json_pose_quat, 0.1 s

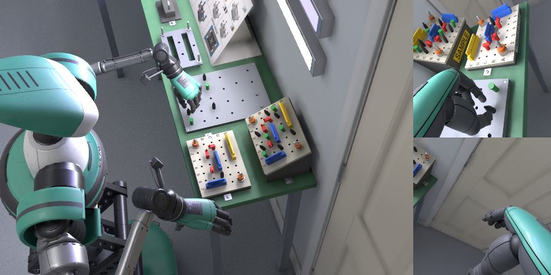R 350 -225 340, 0 0 -100, 100 0 0, 96, tips 15 -12 123, 21 106 124, 4 106 125, -13 107 122, -28 104 102. L 363 350 37, 2 -3 -100, -66 75 -3, 8, tips 15 -30 124, 15 -64 125, 6 -43 74, -10 -40 66, -21 -39 60. Base. Camera 336 -831 1652, 4 55 -84, 99 -14 -4
{"right": {"position": [0.350, -0.225, 0.340], "rotation": [0.001, 0.707, 0.707, 0.000], "gripper": 0.096, "thumb": [0.015, -0.012, 0.123], "index": [0.021, 0.106, 0.124], "middle": [0.004, 0.106, 0.125], "ring": [-0.013, 0.107, 0.122], "little": [-0.028, 0.104, 0.102]}, "left": {"position": [0.363, 0.350, 0.037], "rotation": [0.005, -0.354, 0.935, -0.016], "gripper": 0.008, "thumb": [0.015, -0.030, 0.124], "index": [0.015, -0.064, 0.125], "middle": [0.006, -0.043, 0.074], "ring": [-0.010, -0.040, 0.066], "little": [-0.021, -0.039, 0.060]}, "base": [0.000, 0.000, 0.000]}

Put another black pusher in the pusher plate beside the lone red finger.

{"left": {"position": [0.363, 0.350, 0.023], "rotation": [0.006, -0.354, 0.935, -0.016], "gripper": 0.003, "thumb": [0.015, -0.034, 0.124], "index": [0.015, -0.059, 0.125], "middle": [0.006, -0.044, 0.073], "ring": [-0.010, -0.040, 0.065]}}
